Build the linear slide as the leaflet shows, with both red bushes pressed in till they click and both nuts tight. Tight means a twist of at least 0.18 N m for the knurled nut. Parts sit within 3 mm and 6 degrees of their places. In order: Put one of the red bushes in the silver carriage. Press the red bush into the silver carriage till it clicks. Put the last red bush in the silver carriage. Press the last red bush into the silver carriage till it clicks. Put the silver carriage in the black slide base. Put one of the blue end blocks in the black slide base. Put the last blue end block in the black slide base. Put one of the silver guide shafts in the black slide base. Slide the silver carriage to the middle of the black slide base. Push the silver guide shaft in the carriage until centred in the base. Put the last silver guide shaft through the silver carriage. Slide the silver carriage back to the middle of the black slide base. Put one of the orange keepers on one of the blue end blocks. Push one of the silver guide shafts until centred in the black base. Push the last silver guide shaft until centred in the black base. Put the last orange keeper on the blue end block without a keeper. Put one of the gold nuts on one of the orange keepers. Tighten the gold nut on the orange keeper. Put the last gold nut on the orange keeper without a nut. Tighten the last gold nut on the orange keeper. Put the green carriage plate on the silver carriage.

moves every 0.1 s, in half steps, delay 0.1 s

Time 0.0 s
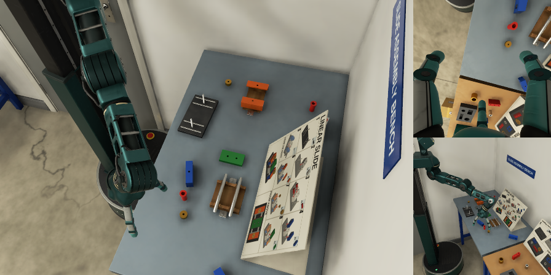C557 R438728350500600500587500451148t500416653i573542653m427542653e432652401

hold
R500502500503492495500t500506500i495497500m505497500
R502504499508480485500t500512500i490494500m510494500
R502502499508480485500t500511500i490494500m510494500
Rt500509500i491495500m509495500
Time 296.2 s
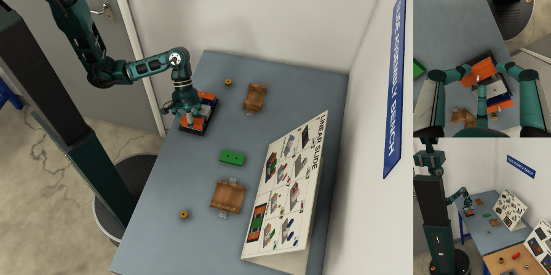C557 R470760448499600500480499598051t500467653i531518653m472516653e403716463

R556470573500474500500
R562484581500474500500
R564494583502474499500
R564500583502474499500
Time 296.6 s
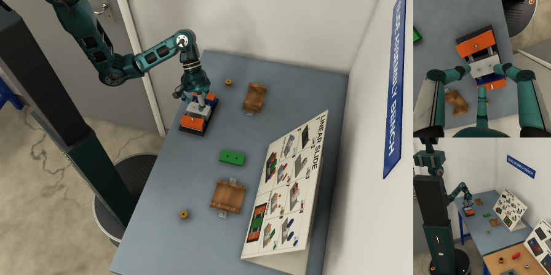C557 R481754463499600499463500593050t500466653i529517653m471517653e414715467

R562506581502474499500
R561512582502474499500
R559518581502472499500
R561524579502472499500
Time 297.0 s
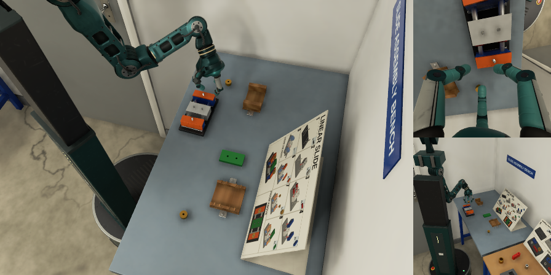C557 R494756480500600500446500584050t500466653i529517653m471517653e425712473

R556530573502476499500
R547534563502478499500
R535534546502482499500
R525528532502488499500
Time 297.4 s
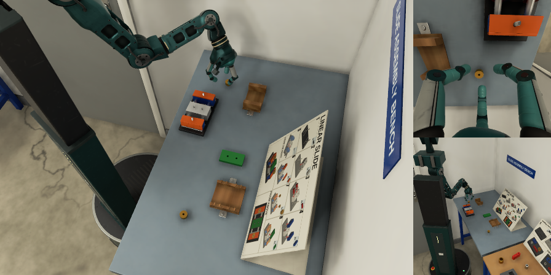C557 R505763494499600500432500573050t500466653i529517653m471517653e434708479

R513516515502494499500
R504506505
hold
hold
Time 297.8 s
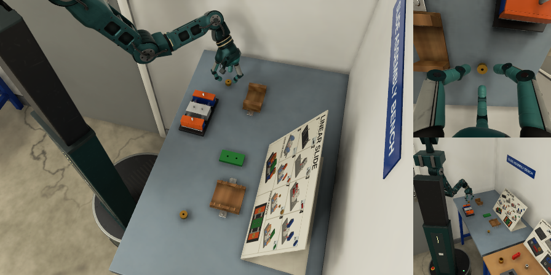C557 R507766497500600500429500570050t500466653i529517653m471517653e436707480

hold
R500520500
R500540500
R500548500
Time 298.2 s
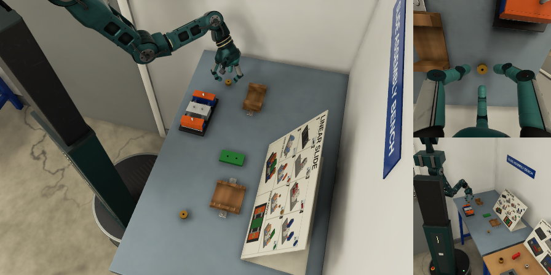C557 R507768497500600500429500570050t500466653i529517653m471517653e435707480

R501540502
R500524500
hold
hold
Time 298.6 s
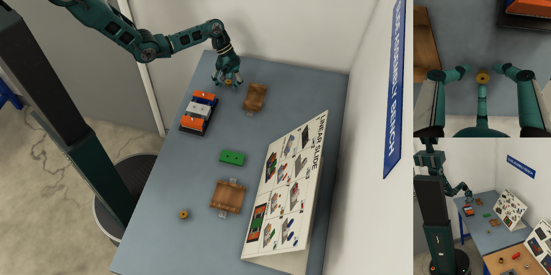C557 R507775497500600500429500570050t500466653i529517653m471517653e436707481

hold
Rt500503500i496498500m504498500
Rt500509500i492495500m508495500
Rt500512500i488493500m512493500
Rt500512500i489494499m511494499
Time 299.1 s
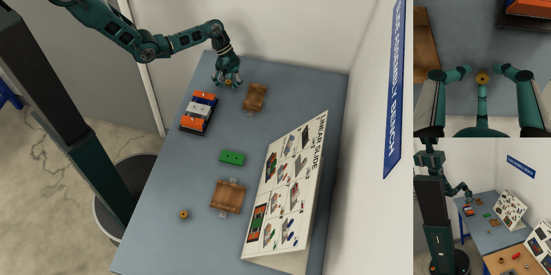C557 R507775497500600500429500570040t500472653i524514653m476514653e436707481

Rt500504498i494496497m506496497
Rt500513494i483490491m517490491
Rt500515492i480489488m520488488
Rt500520490i475485484m525485484
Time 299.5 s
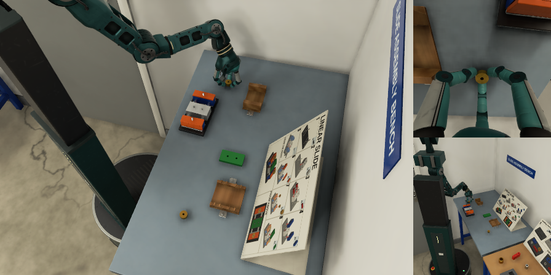C557 R507775497500600500429500570021t500481651i516509651m484509651e436707481

R500496500500498500500t500524487i470483478m530483478
R498476501500494500500i470483479m529483479
R494452502500488500500
R482432507500478500500t500522488i472483480m528484480
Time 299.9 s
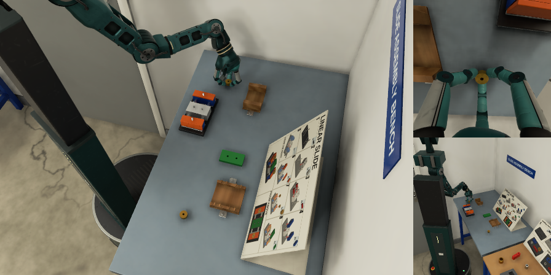C557 R507772497500600500427500568019t500482651i515509651m485509651e434708480

R466426513500468500500i472484481m528484481
R448434519500462500500
R436444524500462500500t500521489i473484481m527484481
R427456526498462501500
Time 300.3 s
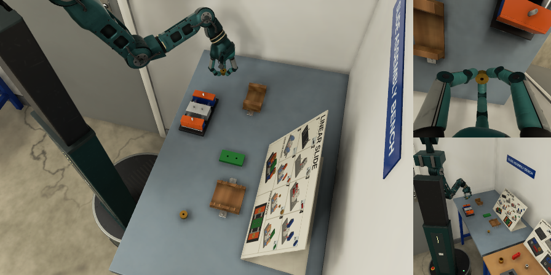C557 R499758500500600500413500550019t500482651i515509651m485509651e425712477

R424466529498462501500
R420476530501462502500t500520489i474485482m526485482
R418480531501462502500
R417484532501462502500t500520490
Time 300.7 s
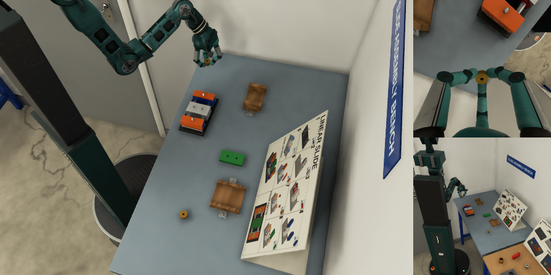C557 R483751506501600500403501525019t500482651i515509651m485509651e413715473

R418488531500462500500
R416492531498462501500
R416496531500464503500
R417500532501464502500
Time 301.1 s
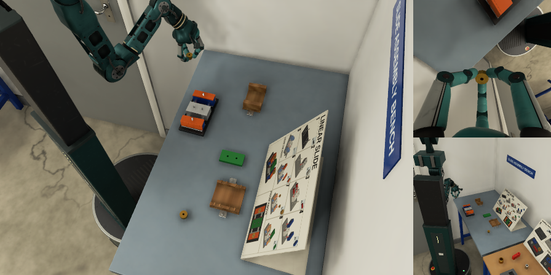C557 R465749513501600499400501497019t500482651i515509651m485509651e404716467

R418502531501464502500t500519490i475486484m525486484
R427504529501466502500
R440506523501472502500
R465506515501484502500
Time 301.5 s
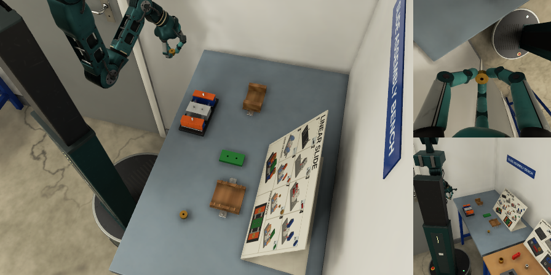C557 R451749518501600500403501475019t500482651i515509651m485509651e400716462

hold
R498500501
hold
Rt500518491i476486485
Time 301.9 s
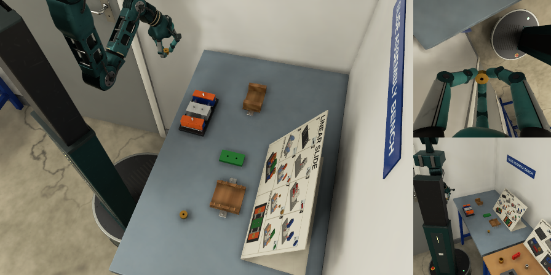C557 R446750520500600500405500469019t500482651i515509651m485509651e399716461

B500500493
B500500482
R502500499 B500500467
Rm524486485 B500500454
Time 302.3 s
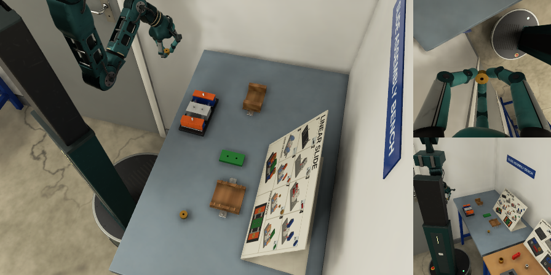C557 R448750518500600500404500472019t500482651i515509651m485509651e400716460

B500500443
R502500499i477487485 B500500434
B500500427
B500500422
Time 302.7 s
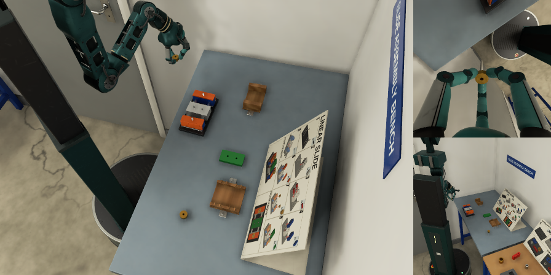C557 R459750506500600500401500488019t500482651i515509651m485509651e401716457

B500500421
B500500421
Rt500517491i477487486m523487485 B500500423
B500500428
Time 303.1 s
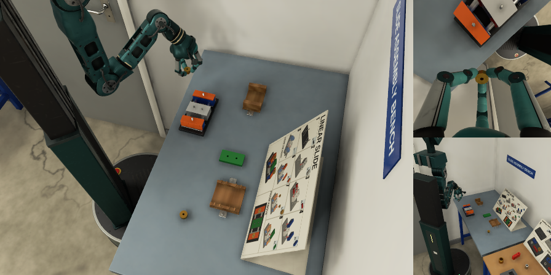C557 R470750488500600500401500511019t500482651i515509651m485509651e403716454

B500500436
B500500446
B500500457
B500500470
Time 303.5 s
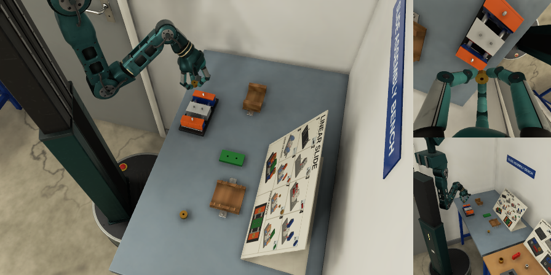C557 R476750473500600500404500529019t500482651i515509651m485509651e403716451

B500500484
R500500503 B498500492
B494500489
R498498501 B487500476
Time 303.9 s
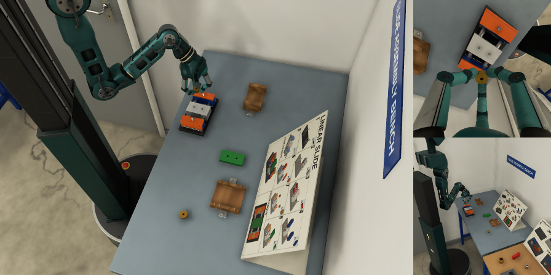C557 R477750469500600500406500533019t500482651i515509651m485509651e403716450

B479501462
R495496497 B472501449
R493498495 B467502439
B463502431
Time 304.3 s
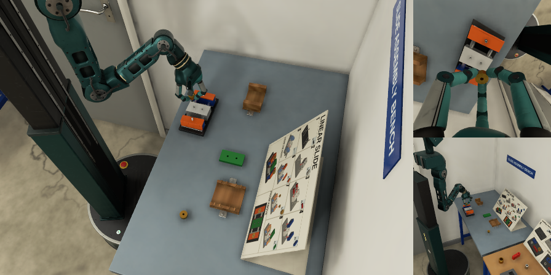C557 R469750457500600500410500544019t500482651i515509651m485509651e392716447

B460503425
B458503422
B457503421
R500498500 B458503423
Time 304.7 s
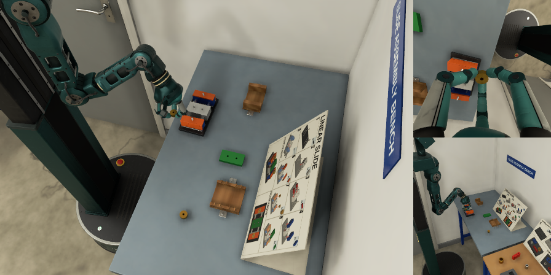C557 R452750439500600500422500562019t500482651i515509651m485509651e374716446

B460503425
B463503432
B467502441
B473502452
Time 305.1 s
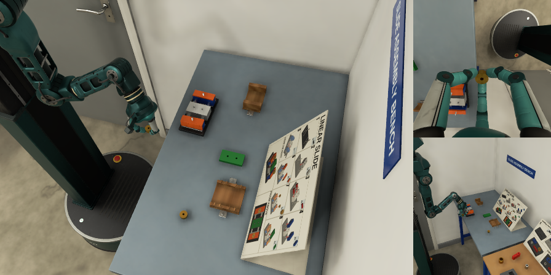C557 R431750424501600500437500577019t500482651i515509651m485509651e358716448

R504502502 B480501463
R504502502 B487501476
B494501489
hold
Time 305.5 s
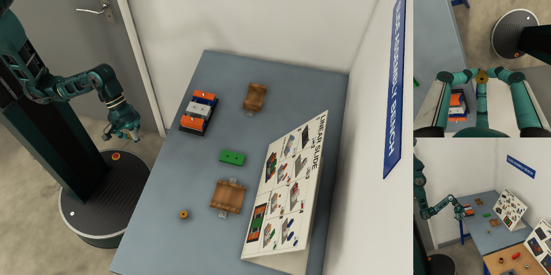C557 R421750420501600500444501583019t500482651i515509651m485509651e352716450

R504500499
R503500500
hold
hold
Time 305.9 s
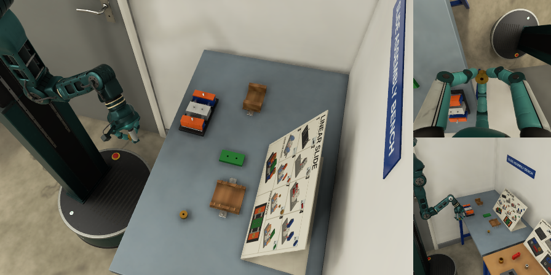C557 R422750420500600500444500583019t500482651i515509651m485509651e352716450

R518500511500492500500 B500500500
R542500521500482500500
R567500532500474500500
R581500541500468500500
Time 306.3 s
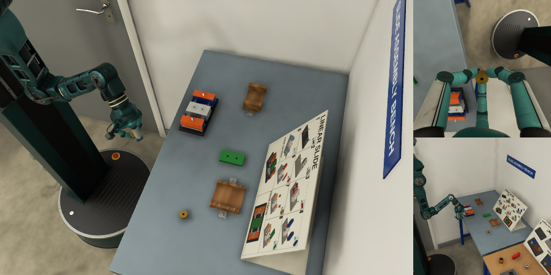C557 R427750423500600500438500578019t500482651i515509651m485509651e357716449

R587500546500466500500
R587500546502464499500
R587498546502464499500
R585500546502464499500
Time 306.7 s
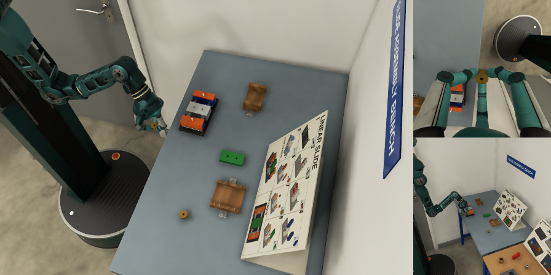C557 R445750432500600500420500561019t500482651i515509651m485509651e371715448

R587502546502466499500
R587506546502466499500
R582510543500466497500
R570518538500470497500
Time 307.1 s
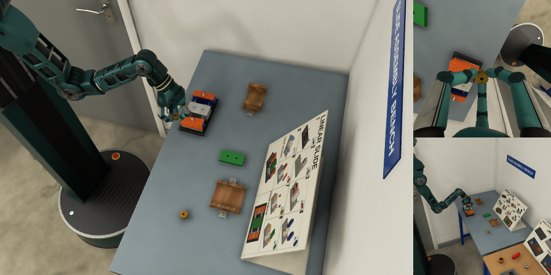C557 R463751442500600500408500539019t500482651i515509651m485509651e385711449

R545526524502478499500
R522530510502488499500
R506522500
hold
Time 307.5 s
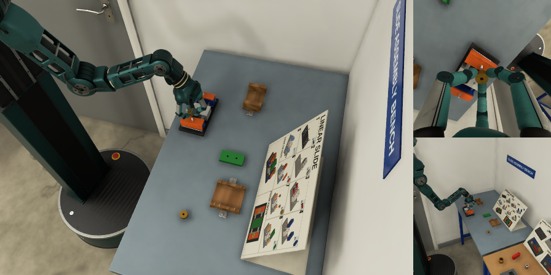C557 R472756447500600500403500526019t500482651i515509651m485509651e390709450

hold
hold
hold
R500508500497498500500
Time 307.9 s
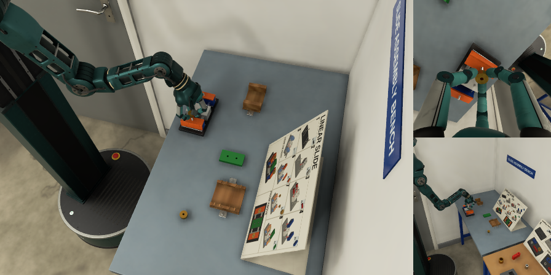C557 R472757447500600501403500526019t500482651i515509651m485509651e389709450

R500516497494498500500
R500520497
R499518498
R497514500
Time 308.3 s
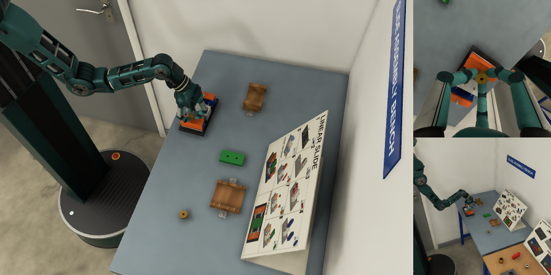C557 R472759446501600498403501525019t500482651i515509651m485509651e389709450

hold
Rt500519490i476487485m523487485
hold
hold
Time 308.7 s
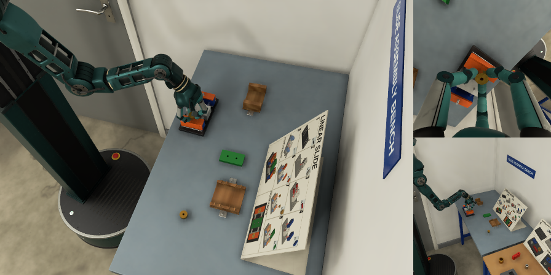C557 R472760446501600498403502525019t500482651i515509651m485509651e389709450

R498506501
R500500500
R500494500
R500488500
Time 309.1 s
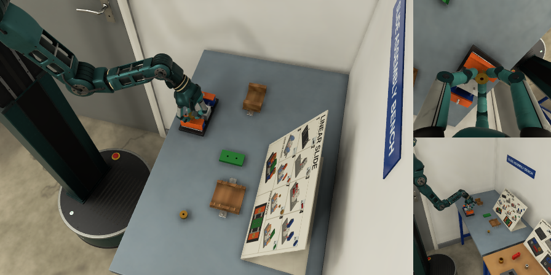C557 R472759446501600498403501525019t500482651i515509651m485509651e389709450

hold
hold
hold
hold
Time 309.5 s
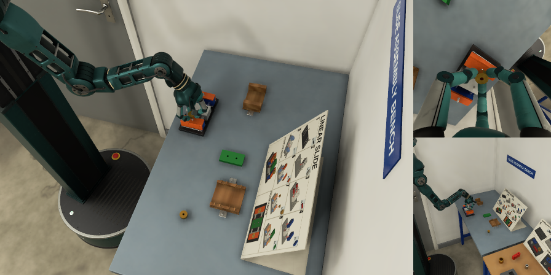C557 R472758446501600498403501525019t500482651i515509651m485509651e389709450

hold
R498504501494500502500
R497510503493500504500
R498514504494500502500
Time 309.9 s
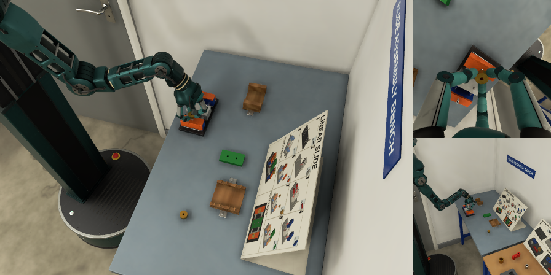C557 R472759446499600495403500525019t500482651i515509651m485509651e389709450

R500516500
R500514500
hold
hold
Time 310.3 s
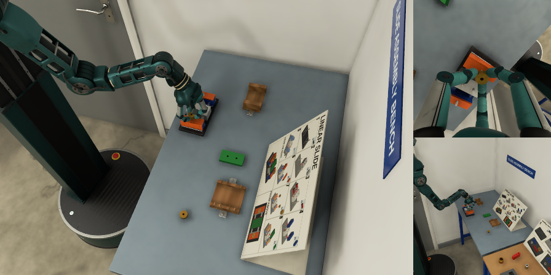C557 R472759446500600494403501525019t500482651i516509651m485509651e390709451

Ri475486484
R499512498
hold
hold
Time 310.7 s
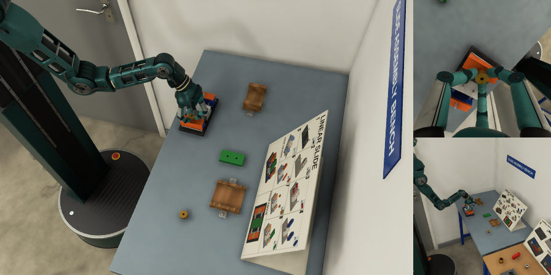C557 R472761447499600494403500525019t500482651i515509651m485509651e389709451

hold
R499498498504510499500t500518491i477487486m522487487
R502498499510526496500t500516492i480488487m520489489
R500498500510558496500t500515493i481489489m518489490
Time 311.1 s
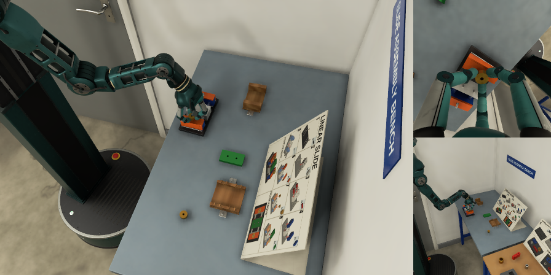C557 R472761447500600498406501533019t500482651i515509651m485509651e389709451

R500498500504588499500t500513493i482490489m517490490
R501500502500606500500t500513494i483490490m517490491
R501500502498608501500i484491491m516491491
R501498502500608500500t500512494
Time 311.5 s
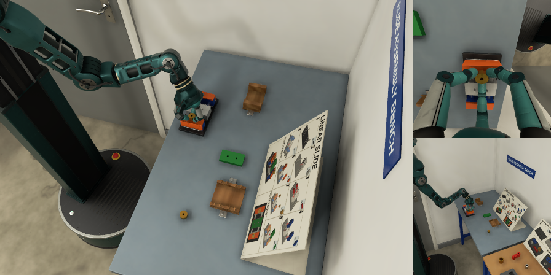C557 R472761447500600500448500585020t500481651i515509651m484509652e397705454

R500500500500608500500m515491492
R500500500500610500500i485491492
R501500502498610501500
R502500499501608502500
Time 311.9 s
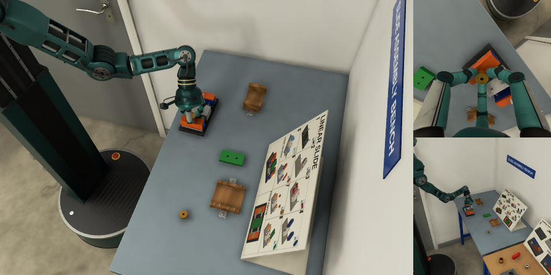C557 R472761447500600500523500597020t500481651i515509652m484509652e411695456

R500498500501600502500
R500498500500564500500
R500498500498526501500t500511495m515491492
hold
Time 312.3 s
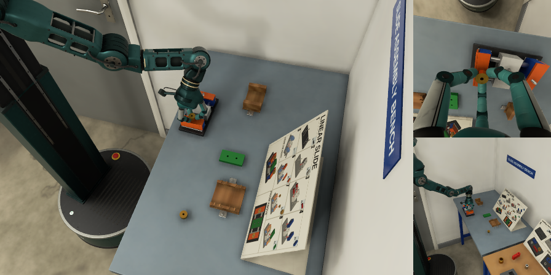C557 R472761447500600500566501575020t500481651i516509652m484509652e420686455

hold
R500500500502498499500t500508496i489494494m511493494
R500500500502488499500t500503499i496498498m504498498
R500500500500450500500t500499500i501500500m499500500
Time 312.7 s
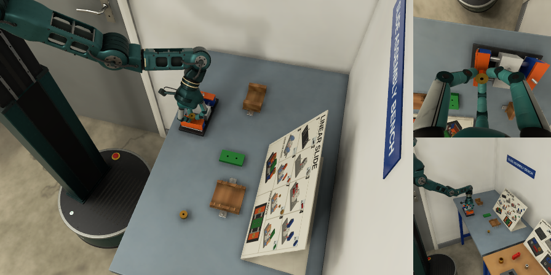C557 R472761447500600500563500577021t500481651i516509652m484509652e419687455

R500500500500410500500t500499500m499501500
R498500501500388500500t500498500i501501500m498501500
R497500500500384500500t500498500i502501500m498501500
R499502498499384498500t500498500i502501500m498501500
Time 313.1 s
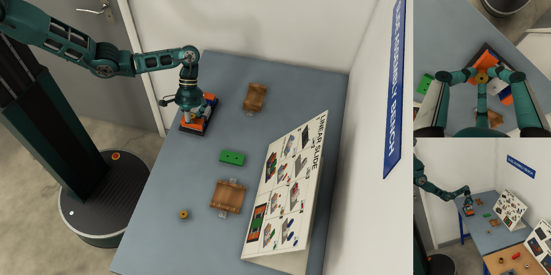C557 R472761447499600501497499600026t500478652i518510652m482510652e407699456

R499502498499384498500i502501500m498501500
R497502500500384500500i503502500m497502500
R499500498500384500500t500499500
R499500498502386499500t500498500
